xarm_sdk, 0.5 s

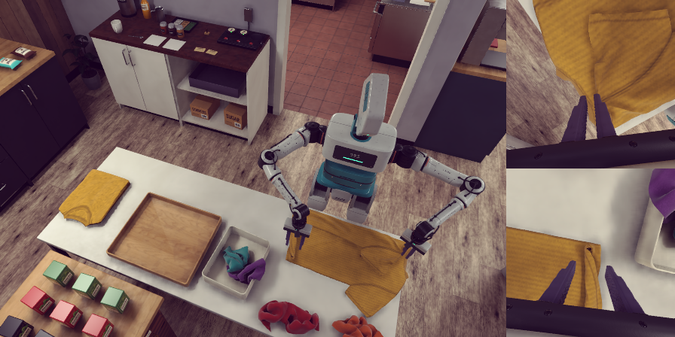R 536 -162 97, 14 0 -99, 0 -100 0, 58. L 364 385 57, 0 0 -100, -43 -90 0, 14. Base. Camera 1392 -43 1721, -59 -23 -77, -36 93 -1
right.set_servo_cartesian([536.0, -161.6, 97.5, 179.7, -8.2, 0.1])
right.set_gripper_position(384)
left.set_servo_cartesian([363.8, 384.7, 57.5, 179.9, 0.1, -25.3])
left.set_gripper_position(94)
base.move(0.0, 0.0, 0.0)

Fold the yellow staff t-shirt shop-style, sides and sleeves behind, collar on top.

right.set_servo_cartesian([536.0, -161.5, 97.5, 179.7, -8.2, 0.1])
left.set_servo_cartesian([437.5, 352.2, 102.8, 180.4, -4.1, -22.0])
left.set_gripper_position(194)
